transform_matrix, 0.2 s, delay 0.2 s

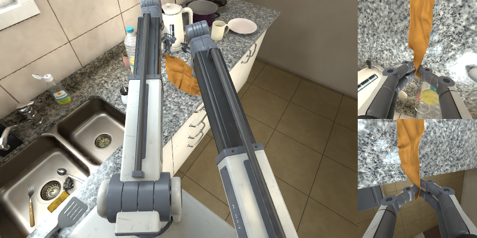R 585 349 1069, 34 7 -94, 94 -3 34, 0, tips 0 -5 147, 12 6 147, -12 5 148. L 588 552 1070, 21 0 -98, -98 0 -21, 0, tips 0 6 146, 12 -4 148, -12 -5 147. Camera 19 45 1634, 46 34 -82, 60 -80 0
right matrix: 0.005 0.940 0.340 0.585 0.997 -0.032 0.073 0.349 0.080 0.338 -0.938 1.069; gripper: 0.000; thumb: 0.000 -0.005 0.147; index: 0.012 0.006 0.147; middle: -0.012 0.005 0.148
left matrix: 0.001 -0.978 0.208 0.588 -1.000 -0.001 -0.001 0.552 0.002 -0.208 -0.978 1.070; gripper: 0.000; thumb: 0.000 0.006 0.146; index: 0.012 -0.004 0.148; middle: -0.012 -0.005 0.147

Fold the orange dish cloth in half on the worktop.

right matrix: 0.005 0.925 0.379 0.537 1.000 -0.007 0.004 0.349 0.007 0.379 -0.925 1.025; thumb: 0.000 0.002 0.144; index: 0.012 0.002 0.145; middle: -0.012 -0.002 0.145
left matrix: 0.001 -0.928 0.372 0.539 -1.000 -0.001 -0.002 0.553 0.002 -0.372 -0.928 1.028; thumb: 0.000 0.000 0.144; index: 0.012 0.002 0.145; middle: -0.012 0.000 0.145
